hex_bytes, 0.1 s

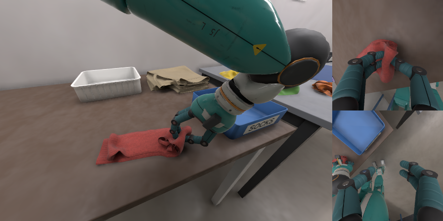R 355 -23 172, -1 100 0, 94 1 -33, 55, tips 0 -37 145, 12 35 147, -12 35 147. L 44 232 210, -46 86 23, 77 51 -39, 7, tips 0 11 142, 12 -13 145, -12 -13 145. Base. Head 8 35. Camera 257, 0 57 82, 100 0 0

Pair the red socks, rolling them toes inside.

8008008008008008009068008008008008008008008008008078008038168027FEFFF800800800800800800800800800800800800800800
